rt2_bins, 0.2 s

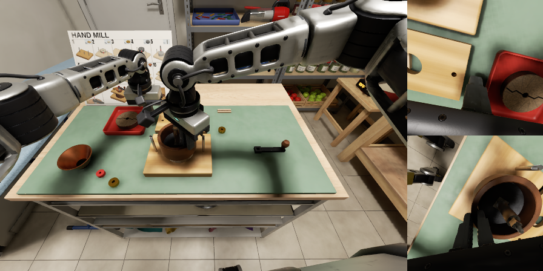R 389 -6 131, 0 0 -100, 79 61 0, 10. L 596 125 60, 0 0 -100, 13 99 0, 0. Base. Head -8 49. Camera 117 -11 473, 65 -9 -76, -14 -99 0

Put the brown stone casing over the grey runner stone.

0 128 128 124 128 128 128 255 128 128 128 128 128 128 255 128 128 128 128 128
